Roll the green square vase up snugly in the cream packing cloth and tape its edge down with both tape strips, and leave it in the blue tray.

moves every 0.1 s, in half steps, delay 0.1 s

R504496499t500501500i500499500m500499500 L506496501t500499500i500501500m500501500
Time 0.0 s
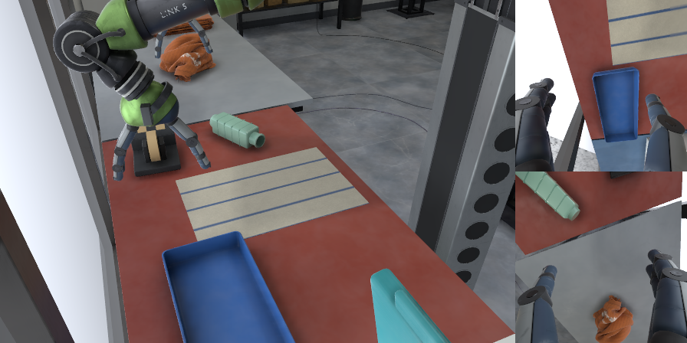C535 R442606557499600500401499489126t500425646i512574647m488574647e507522547 L454606407500600500599500511126t500575645i512426647m488426647e516518418

R498500500500500504500t500509500i500491500m500491500 L496500500499500508500t500491500i500509500m500509500
R488502502501498510500t500512500i500488500m500488500 L480504498498498518500t500488500i500512500m500512500
R480506502502496518500t500511500i500489500m500489500 L470512498494494532500t500489500i500511500m500511500
R478508501501494526500t500510499i500490499m500490499 L466512502491490543500t500489500i500511500m500511500
R488510499501494528500t500511500i500489500m500489500 L487510510490482545500t500489500i500511500m500511500
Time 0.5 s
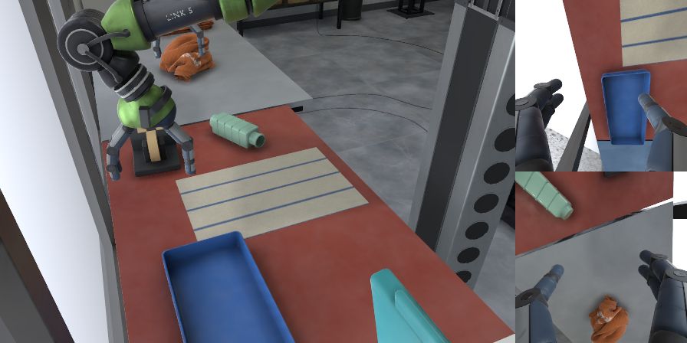C535 R439607557493600500401493488107t500437646i512561647m488561647e508523547 L449608406488599498598512513108t500563646i512438647m488438647e519521419

R504508497499492526500t500511500i500489500m500489500 L515502522491476543500t500489500i500511500m500511500
R523508493497490524500t500511500i500489500m500489500 L552498533495468538500t500489500i500511500m500511500
R538508489497488522500t500509500i500493500m500493500 L585496545498462534500t500489500i500511500m500511500
R552508486496486520500t500502500i500498500m500498500 L608494552502454531500i500507500m500507500
R564508484496484518500t500507500i500494500m500494500 L622494559506448529500t500498500i500502500m500502500
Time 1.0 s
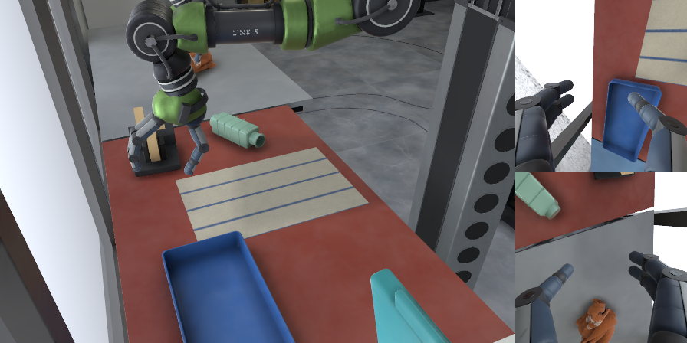C535 R441610556474597497405474481078t500452646i512547647m488547647e523536546 L456608412461591486586541532076t500547646i512454647m488454647e545543424

R573510483496482514500t500518498i500486499m500486499 L627494562511446524500t500493499i500506499m500506499
R579514482495482509500t500506500i500496500m500496500 L629496564516446518500t500482497i500514498m500514498
R579516480495480505500t500495500i500503500m500503500 L629498564519448512500t500494500i500505500m500505500
R579518480494480501500 L627500564521450507500t500505500i500497500m500497500
R579518480494480499500 L625502564522450499500
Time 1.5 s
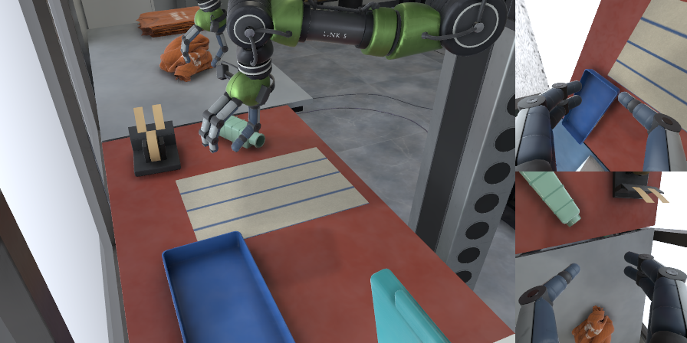C535 R457612552467594490411466470068t500458646i512543647m488543647e544548544 L483607426455587477558548566053t500534645i512464646m488464646e581554430

R579520482494480497500 L623504564525450493500
R579524482495480495500 L623506564528450489500
R577526481493480493500 L623506566528450485500
R575528481493478491500 L619506567529448479500
R573530481491476489500 L613504566531448476500
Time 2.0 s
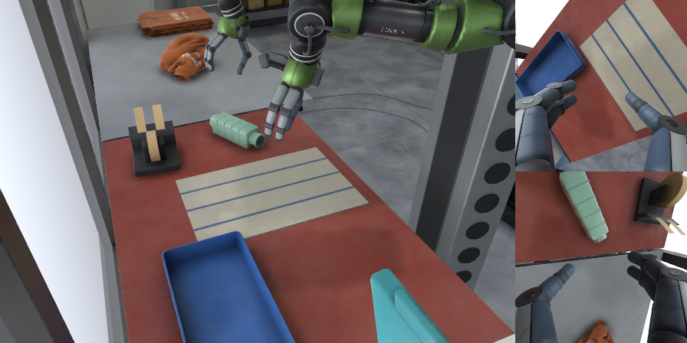C535 R474618548472594480416466458075t500453646i512545647m488545647e559553542 L510608441470593479530530591069t500544645i512458646m488458646e606553429

R565528482492478487500 L603502565532448472500
R550522486493484489500 L593500564532448470500
R531514492497490492500 L574496555528454473500
R517508496499494496500 L553496543521466478500
L533496526514478486500
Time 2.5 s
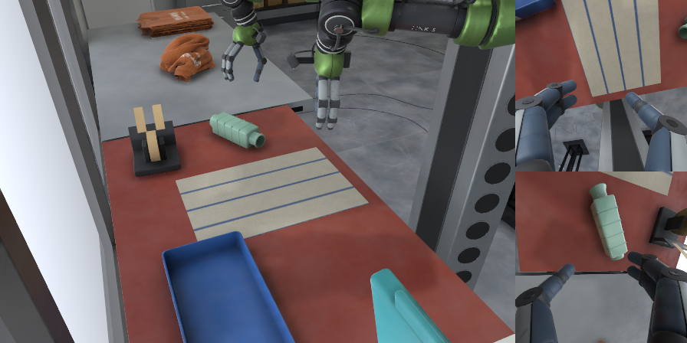C535 R486623544483595473420471448075t500453646i512545647m488545647e566554541 L531608455495600494497506600070t500544645i512457646m488457646e619550425

hold
hold
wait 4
L504500499
R502496498
hold
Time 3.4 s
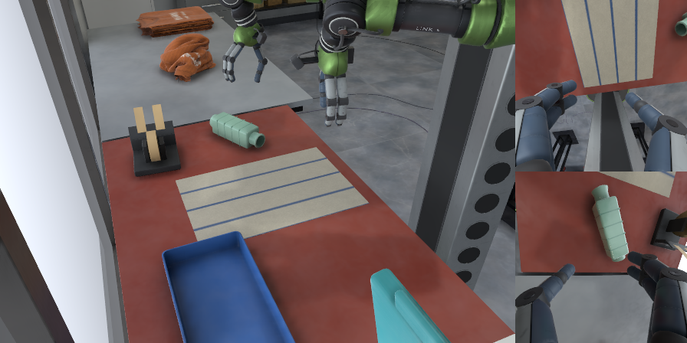C535 R486623544483595473420471448075t500453646i512545647m488545647e566554541 L534608458500600499490501599070t500544645i512457646m488457646e620549424

hold
hold
B500500502
B498497512
B496492528
B494487545
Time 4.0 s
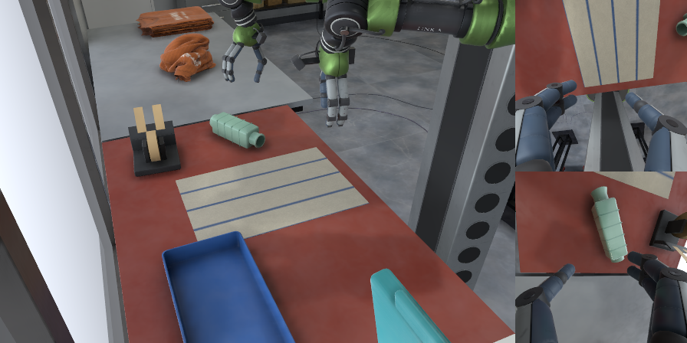C535 R485623543484595472421471447075t500453646i512545647m488545647e566554541 L535608457500600499489501599070t500544645i512457646m488457646e622549425

B492484555
R503500504 L503498504 B491483558
B492485554
B494488544
B497492527
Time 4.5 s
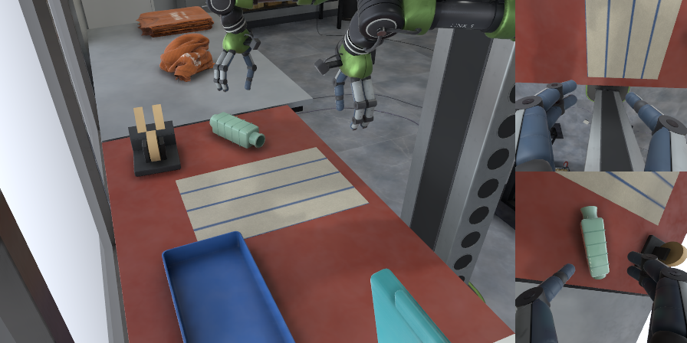C535 R480623528489595470432471432075t500453646i512545647m488545647e559554541 L545608453500600498469502595070t500544645i512457646m488457646e637549438

hold
hold
hold
hold
hold
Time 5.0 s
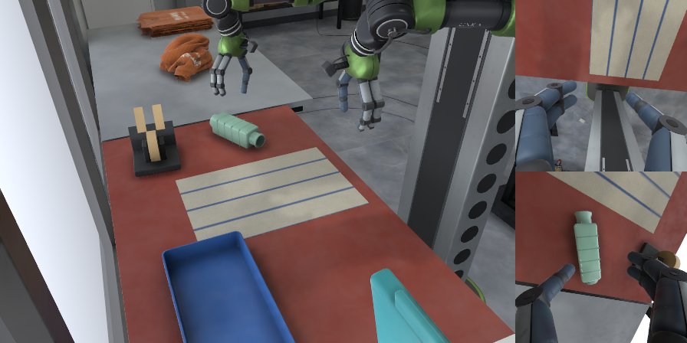C535 R478623523491595469436471429075t500453646i512545647m488545647e557554541 L547608452500600499465501594070t500544645i512457646m488457646e639549441

hold
hold
hold
hold
hold
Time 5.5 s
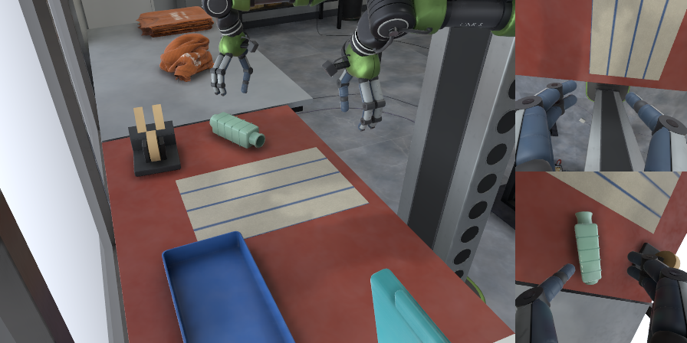C535 R478623524491595469436471429075t500453646i512545647m488545647e557554541 L547608452500600498465502594070t500544645i512457646m488457646e639549441

hold
hold
R502502500 L502502500
R502514500e500516500 L502514500e500516500
R502530500e500534500 L502532500e500534500
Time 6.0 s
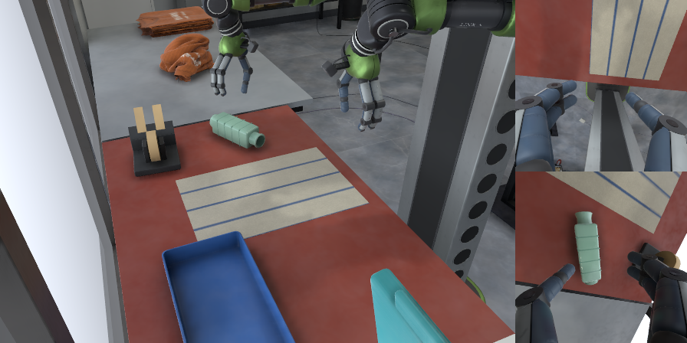C535 R478623523491595469436471429075t500453646i512545647m488545647e557554541 L547608452500600499465502594070t500544645i512457646m488457646e639549441

R502544500e500548500 L502546500e500548500
R502548500e500552500 L502548500e500550500
R502540500e500542500 L502538500e500542500
Re500526500 L502522500e500526500
hold
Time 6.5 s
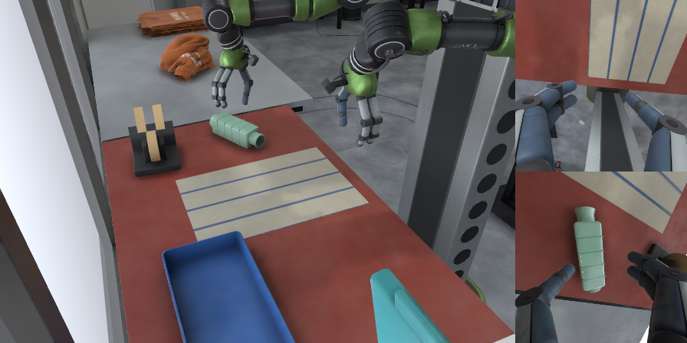C535 R478632523491595469436471429075t500453646i512545647m488545647e557563541 L547618452500600499465501594070t500544645i512457646m488457646e639558441

hold
hold
R500520504501502492500
R497542506502502484500
R495558507503504472500
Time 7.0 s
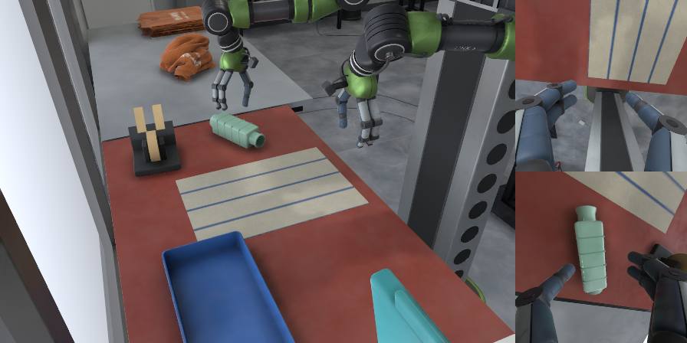C535 R478635524493595470435473429075t500453646i512546647m488546647e556564541 L547618452500600499465501594070t500544645i512457646m488457646e639559441

R493564507504506468500
R495562505505504474500
R500560502504502486500
R504552500
R504544500
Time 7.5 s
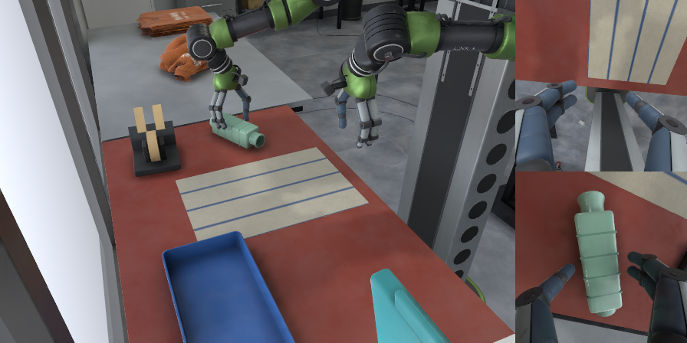C535 R477649525509596472429487431076t500453646i512546647m488546647e540560539 L547618452500600499465502594070t500544645i512457646m488457646e639559441

R504528500
hold
hold
Rt500504500i500496500m500496500
R502500500t500505500i500495500m500495500
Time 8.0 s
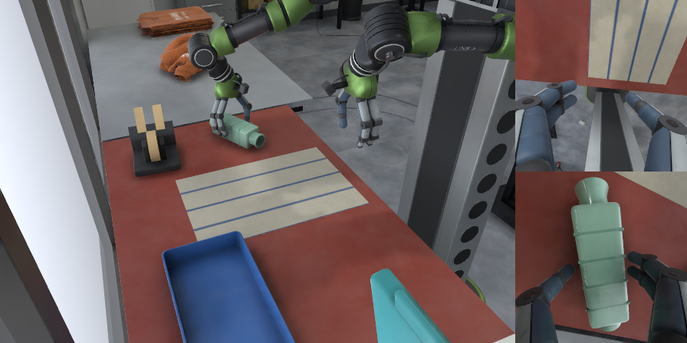C535 R478653525509596472429487431075t500453646i512546647m488546647e537559538 L547618452500600499465502594070t500544645i512457646m488457646e639559441

hold
Rt500505500i500495500m500495500
Rt500505500i500495500m500495500
Rt500505500i500495500m500495500
Rt500505500i500495500m500495500
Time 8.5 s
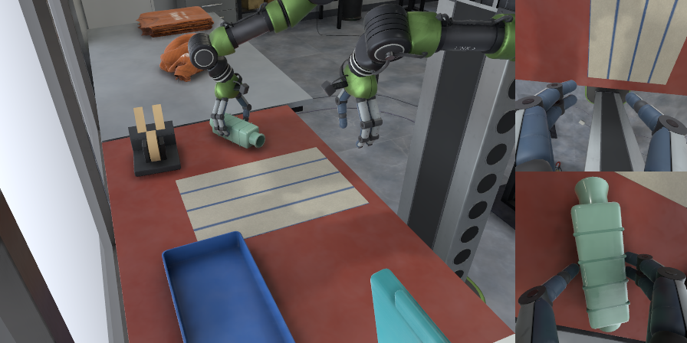C535 R478654525509596472429487431061t500460646i512539647m488539647e537559538 L547618452500600499465502594070t500544645i512457646m488457646e639559441

Rt500505500i500495500m500495500
Rt500505500i500495500m500495500
Rt500505500i500500499m500500499
Rt500504499i500497499m500497499
Rt500513497i500490498m500490498
Rt500520494i500482497m500482497
Rt500521494i500481496m500481496
Rt500521494i500481496m500481496
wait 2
R502474500
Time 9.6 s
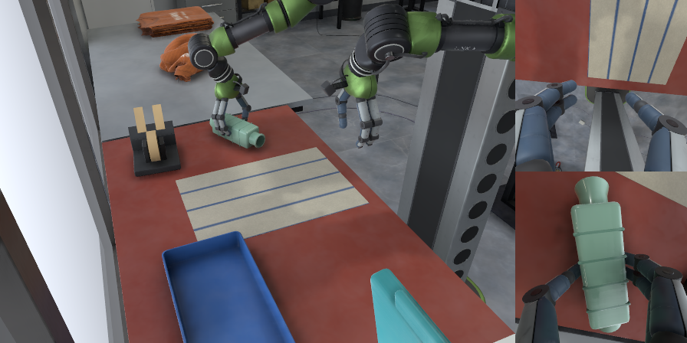C535 R478654525509596472429487431050t500467645i512535646m488535646e537559538 L547618452500600499465502594070t500544645i512457646m488457646e639559441

R503450494500502502500
R508434471497506508500
R515432441496510516500
R523442410494516519500
R528454387492522519500
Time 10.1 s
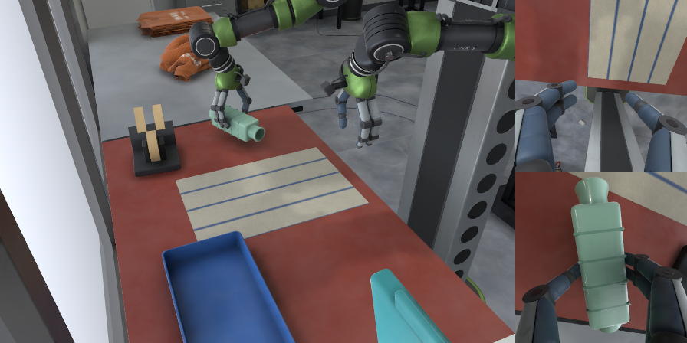C535 R479645520504596471428483433050t500467645i512535646m488535646e545562539 L547618452501600498465502594070t500544645i512457646m488457646e639559441

R530470373491526511500
R529482367492528501500
R527492364495528491500
R525494362498528486500
R527498362502526482500
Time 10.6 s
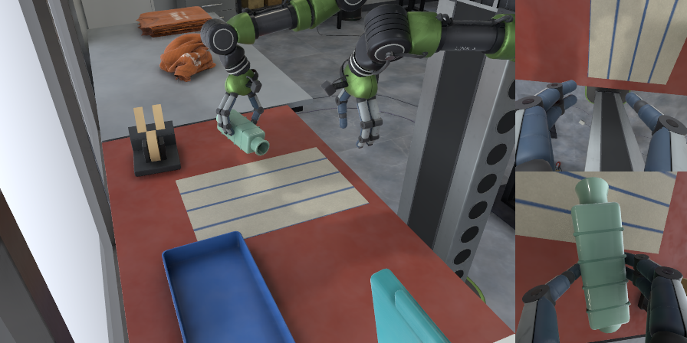C535 R484639493492594468418475448050t500467645i512535646m488534646e552563535 L547618452500600499465502594070t500544645i512457646m488457646e639559441

R527500364504522480500
R526510372502520484500
R524518384499520492500
R520524408498518498500
R514522435498514500500
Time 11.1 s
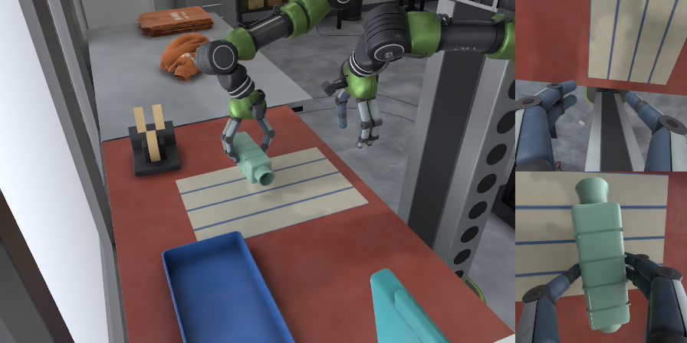C535 R490641464497596472408486463050t500467645i512535646m488535646e542559523 L547618452500600499465502594070t500544645i512457646m488457646e639559441

R508514465
R504504486498504500500
hold
hold
R502512502
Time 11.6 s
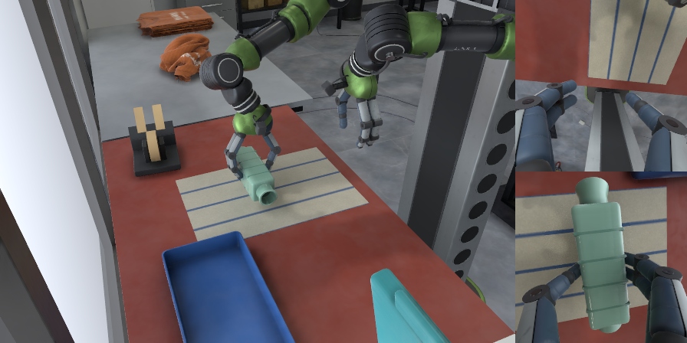C535 R492644456496596471406487469050t500467645i512535646m488535646e539557518 L547618452500600499465501594070t500544645i512457646m488457646e639559441

R502528500
R502534500
R500530500
R502524502
R502522502t500516496i500486497m500486497
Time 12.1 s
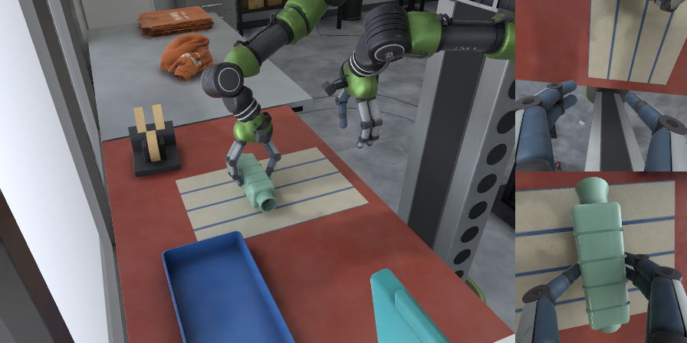C535 R492650456496596471406487469050t500467645i512535646m488535646e537555516 L547618452500600499465501594070t500544645i512457646m488457646e639559441

Rt500505499i500495499m500495499
Rt500499500i500501500m500501500
Rt500498500i500502500m500502500
Rt500498500i500504500m500504500
Rt500496500i500504500m500504500
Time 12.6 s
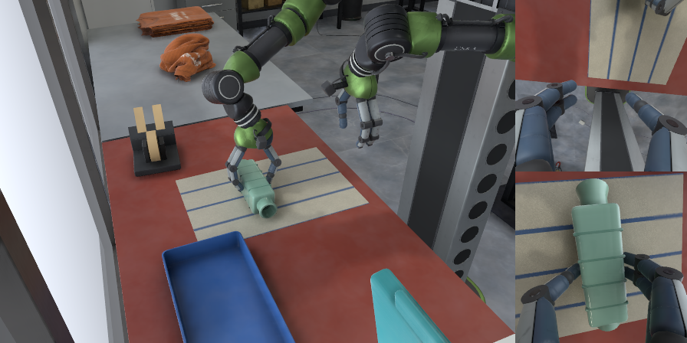C535 R492653456496596471406486469054t500465645i512536646m488536646e535554515 L547618452500600499465501594070t500544645i512457646m488457646e639559441

R502500502t500490500i500510500m500510500
Ri500508500m500507500
Ri500505500
hold
hold
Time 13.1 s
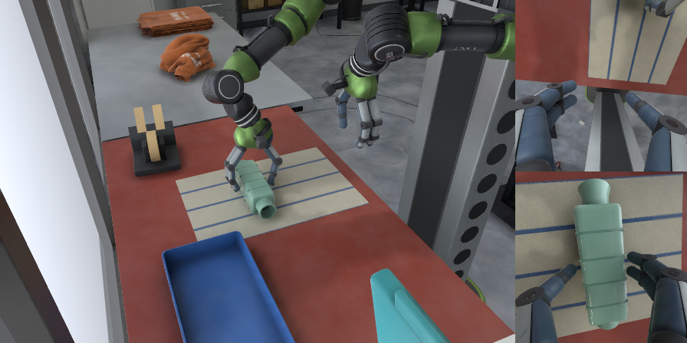C535 R492653456496596471406486469073t500455645i512545646m488545646e535554515 L547618452500600499465501594070t500544645i512457646m488457646e639559441

hold
R502470502 Lt500495500i500505500m500505500
R503442504500502498500t500505500i500496500m500495500
R515418512503516494500t500511500i500488500m500488500 L502500502t500495500
R527410524505532491500t500506500i500496500m500496500 Lt500495500i500505500m500505500
R547416542508554485500i500498500m500498500 L500500502t500495500i500505500m500505500
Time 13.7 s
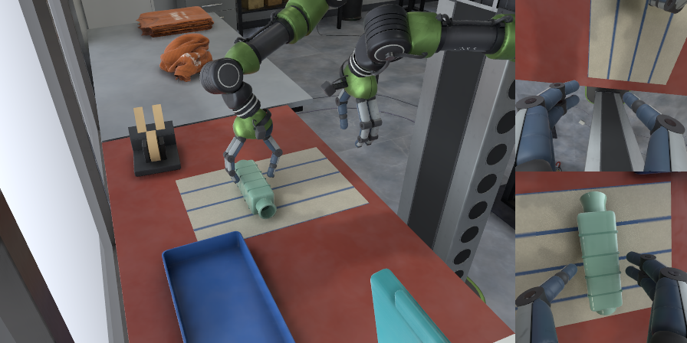C535 R492645456496596472405488472066t500458645i512542647m488541646e539557518 L547618452500600499465501594061t500540645i512461646m488461646e639559441

R561430558510570481500t500504500i500495500m500496500 Lt500499500i500501500m500501500
R574444570513582479500t500509499i500493499m500493499 L500500502t500492499i500506500m500506500
R579454574515586480500t500503500i500497500m500497500 L500500502t500498500i500502500m500502500
R583460577515588480500t500504500i500497500m500497500 Lt500491499i500507500m500507500
R585462577514588482500t500498501m500500501 Lt500501501i500500501m500500501
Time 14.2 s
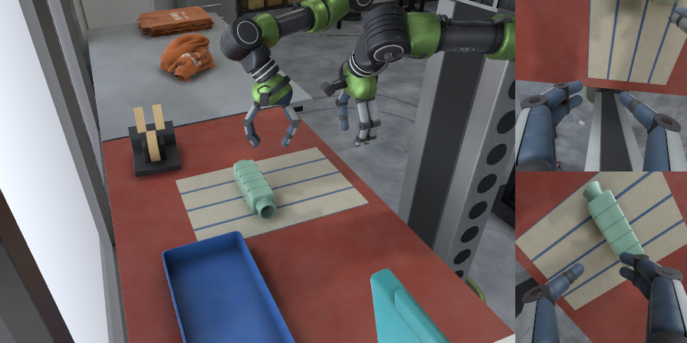C535 R505630468496598482402500522049t500468645i512534646m488533646e558564534 L547619452500600499465501594049t500533645i512467646m488467646e639560441

R585464577514590486500 L500500502i500499500m500499500
R585464575515590490500 Li500498500m500498500
R580466572515584492500
R572468565513576494500
R558474552510562497500
